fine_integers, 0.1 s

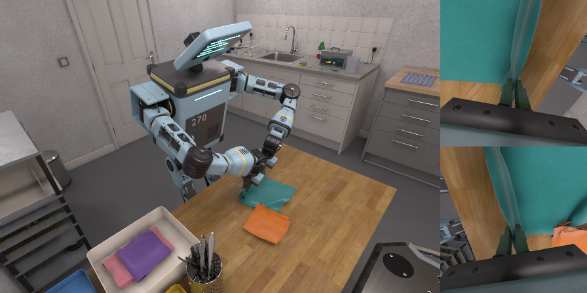R 354 -1 816, -24 -5 -97, 96 17 -24, 9. L 325 158 816, -26 -4 -96, -95 -16 26, 8. Base. Camera 917 -710 1651, -61 58 -54, 71 70 -4
35434,-64,81647,-19133,-22747,2850,917,32458,15826,81610,22373,-18878,-2560,752,0,0,0

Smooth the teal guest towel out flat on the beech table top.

36411,23,81449,-18506,-22005,4143,756,33542,16066,81347,21573,-18198,-3706,590,-12,-1,0
